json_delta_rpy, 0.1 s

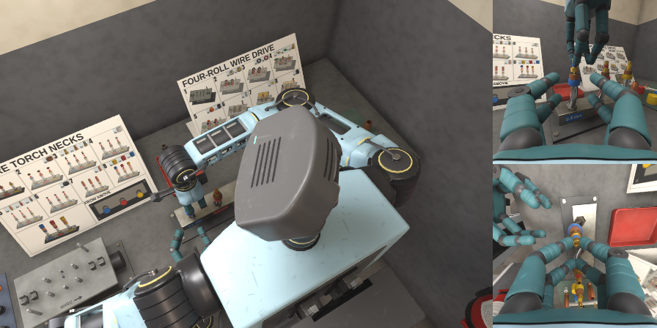R 352 107 167, 4 -3 -100, 100 -6 4, 4, tips 19 -8 131, 19 12 131, -19 6 130, -19 -4 130. L 290 151 119, 90 -38 22, -39 -92 0, 42, tips 19 29 131, 19 -30 132, -19 -29 131, -19 29 131. Base. Camera -88 165 1079, 45 -23 -86, -49 -87 -2

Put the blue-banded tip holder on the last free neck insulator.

{"right": {"position": {"x": -1.5, "y": 0.4, "z": -1.0}, "rotation": {"roll": 0.4, "pitch": 0.1, "yaw": -4.1}, "grip": 0.00}}
